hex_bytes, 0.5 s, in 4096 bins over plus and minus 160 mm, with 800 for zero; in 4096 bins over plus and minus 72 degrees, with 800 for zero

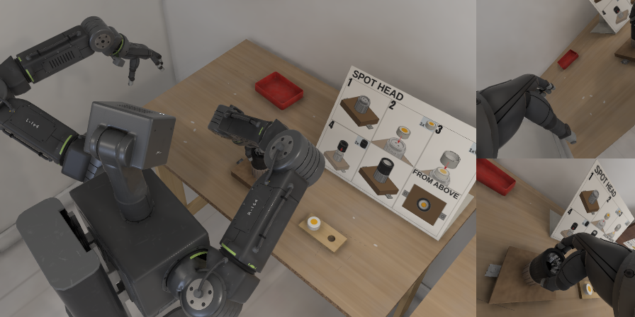R 16 1051 911, 0 100 0, 94 0 33, 49, tips 12 8 104, 20 70 105, 5 69 105, -8 34 49, -18 33 44. L -301 910 1098, 0 100 0, -79 0 -62, 81, tips 13 10 103, 18 -89 104, 3 -90 105, -11 -90 102, -24 -88 86. Base. Camera 1156, -3 76 65, 100 5 0

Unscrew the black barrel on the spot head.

7F98067FA8047FB52593F8008008008008008008008008007F480C7F87FE80D7F9800800800800800800000800800800800800800800800800800800800800800800800800800
